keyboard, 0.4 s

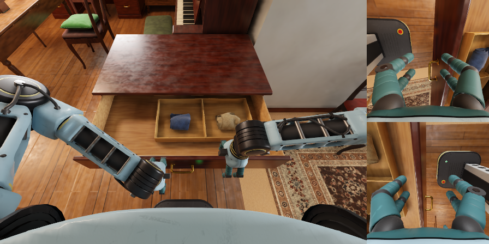R 161 540 170, 1 100 7, 1 7 -100, 80, tips 18 -48 131, 19 48 131, -19 48 131, -19 -48 131. L -89 574 129, 0 97 25, 0 -25 97, 52, tips 19 33 131, 19 -35 131, -19 -35 131, -19 35 131. Base. Head 0 58. Camera 706, 0 85 53, 100 0 0

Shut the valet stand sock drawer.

R> x1 L> f53 w8 i10 x37 thumb 0 -14 0 index 0 15 0 middle 0 14 0 ring 0 -14 0
